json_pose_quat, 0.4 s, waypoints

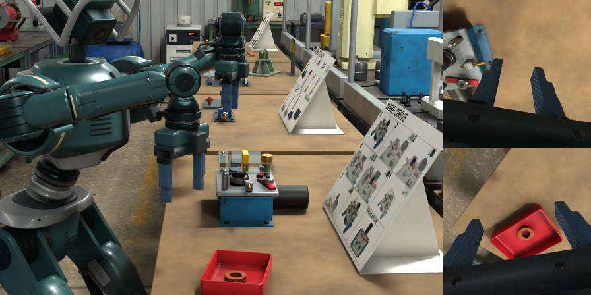R 480 -317 156, 0 0 -100, 17 99 0, 88. L 339 224 217, 0 0 -100, -5 100 0, 37. Base. Camera 1095 -1500 554, -40 89 -23, 91 41 1
{"right": {"position": [0.480, -0.317, 0.156], "rotation": [0.001, 0.085, 0.996, 0.002], "gripper": 0.088}, "left": {"position": [0.339, 0.224, 0.217], "rotation": [0.002, 0.023, -1.000, 0.000], "gripper": 0.037}, "base": [0.000, 0.000, 0.000]}

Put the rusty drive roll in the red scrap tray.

{"done": true}
